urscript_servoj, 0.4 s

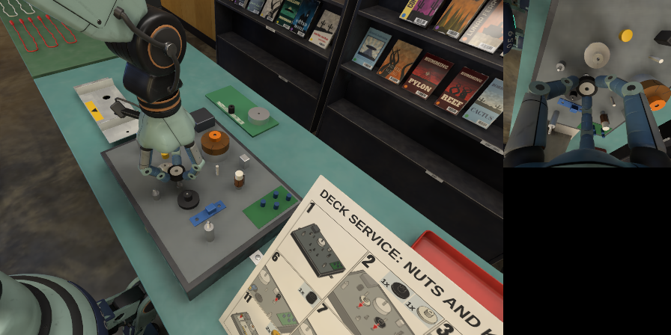R joints -8 -8 134 -2 43 13, 284 41 897, 1 1 -100, 100 -8 1, 28, tips 0 -23 146, 19 11 146, -19 11 146. Torso joints 155. Base. Camera 138 -286 1295, 49 45 -75, 72 -69 6
servoj([-0.1377, -0.1467, 2.3330, -0.0296, 0.7503, 0.2333])
rq_move(204)
set_thumb([0.000, -0.023, 0.146])
set_index([0.019, 0.011, 0.146])
set_middle([-0.019, 0.011, 0.146])
set_torso([0.155])
set_base([0.000, 0.000, 0.0000])

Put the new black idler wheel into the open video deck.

servoj([-0.1353, -0.1358, 2.3373, -0.0302, 0.7353, 0.2321])
rq_move(231)
set_thumb([0.000, -0.016, 0.144])
set_index([0.011, 0.007, 0.143])
set_middle([-0.010, 0.007, 0.142])
set_base([0.000, 0.000, 0.0001])
